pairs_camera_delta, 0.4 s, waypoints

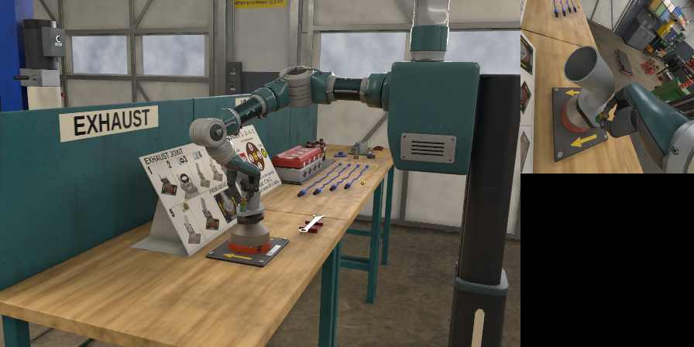R -47 67 1301, -1 96 29, 86 -14 49, 2, tips 15 35 123, 16 62 124, 6 43 72, -10 40 63, -21 39 58. Base. Camera 491, 2 -98 -20

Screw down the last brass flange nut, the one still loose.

position x=+1 y=+0 z=+0 rotation rx=-0.2 ry=+16.8 rz=+5.2 grip=-2 thumb thumb_x=+2 thumb_y=+20 thumb_z=-8 index index_x=+3 index_y=-19 index_z=-7 middle middle_x=+0 middle_y=+1 middle_z=-4 ring ring_x=+0 ring_y=+1 ring_z=-2 little little_x=+1 little_y=+1 little_z=-3 | base forward=+0 left=+0 turn_left=+0.0
